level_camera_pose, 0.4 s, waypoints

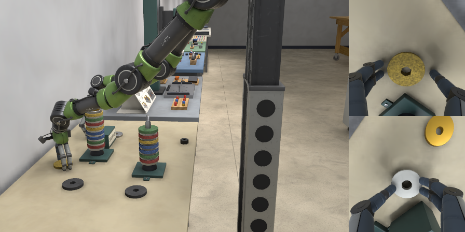R -410 595 1712, 0 100 0, 69 0 73, 46, tips 0 -31 145, 12 33 147, -12 32 147. L -461 615 1391, 1 100 0, -52 0 85, 93, tips 0 56 146, 12 -55 146, -12 -54 147. Base. Camera 631, 0 29 96, 100 1 0
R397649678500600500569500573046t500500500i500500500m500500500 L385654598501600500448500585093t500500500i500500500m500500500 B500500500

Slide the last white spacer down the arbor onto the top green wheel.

R401626677500600500569500573031t500512498i500490498m500491498 L385654598501600500448500585094
